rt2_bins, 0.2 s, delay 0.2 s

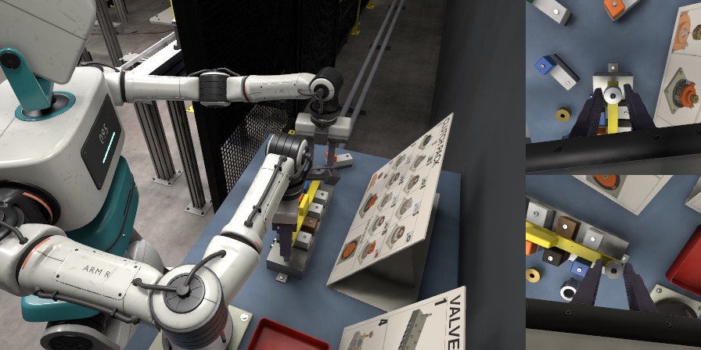R 492 -112 955, -1 0 -100, -21 -98 0, 37. L 613 113 955, 0 0 -100, 94 -33 0, 37. Base. Camera 422 -597 1606, 4 74 -67, 99 -9 -4

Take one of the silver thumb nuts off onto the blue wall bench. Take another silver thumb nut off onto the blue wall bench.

0 128 128 128 128 128 36 180 128 128 128 128 128 37 180 128 128 128
